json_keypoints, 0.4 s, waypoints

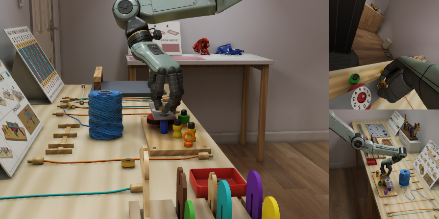R 599 129 91, 0 0 -100, -73 68 0, 19, tips 20 36 148, 31 75 149, 8 75 149, -13 52 67. Camera 514 1229 318, 7 -97 -21, -100 -8 1
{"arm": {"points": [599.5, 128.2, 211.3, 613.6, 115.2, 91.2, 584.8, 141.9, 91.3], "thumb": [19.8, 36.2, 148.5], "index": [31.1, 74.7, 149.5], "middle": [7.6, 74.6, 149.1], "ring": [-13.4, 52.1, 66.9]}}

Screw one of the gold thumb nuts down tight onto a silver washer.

{"arm": {"points": [599.3, 129.0, 209.6, 604.1, 118.2, 89.5, 593.7, 140.4, 89.6], "thumb": [21.7, 60.4, 140.4], "index": [29.0, 64.1, 146.0], "middle": [7.6, 64.4, 144.7], "ring": [-13.3, 51.5, 67.2]}}
